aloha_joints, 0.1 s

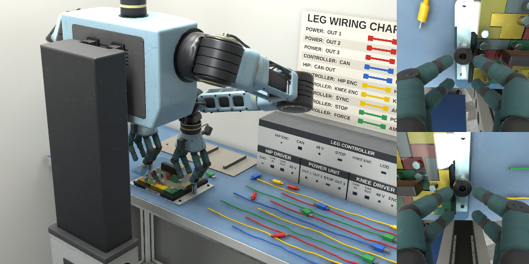R joints 66 16 -108 114 -121 79 14, 264 7 80, 0 0 -100, 2 -100 0, 24, tips 19 -20 131, 19 20 131, -19 20 131, -19 -20 131. L joints 67 63 -113 135 -130 70 -6, 264 195 79, 0 0 -100, 2 -100 0, 24, tips 18 20 131, 19 -20 131, -19 -20 131, -19 20 131. Torso joints 853. Base. Camera -854 -944 787, 72 59 -37, 64 -77 1
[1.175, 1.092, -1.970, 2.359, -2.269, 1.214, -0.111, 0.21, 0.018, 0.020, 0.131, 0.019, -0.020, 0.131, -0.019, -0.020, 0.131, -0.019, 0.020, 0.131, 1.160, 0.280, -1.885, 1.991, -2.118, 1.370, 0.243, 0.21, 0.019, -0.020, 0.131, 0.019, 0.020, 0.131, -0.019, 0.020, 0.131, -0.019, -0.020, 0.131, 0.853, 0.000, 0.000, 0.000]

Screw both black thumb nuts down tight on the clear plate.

[1.153, 1.087, -1.948, 2.362, -2.283, 1.227, 0.017, 0.14, 0.018, 0.017, 0.131, 0.019, -0.015, 0.131, -0.019, -0.015, 0.131, -0.019, 0.016, 0.131, 1.182, 0.281, -1.906, 1.998, -2.107, 1.353, 0.123, 0.13, 0.019, -0.016, 0.131, 0.019, 0.016, 0.131, -0.019, 0.016, 0.131, -0.019, -0.016, 0.131, 0.853, 0.000, 0.000, 0.001]
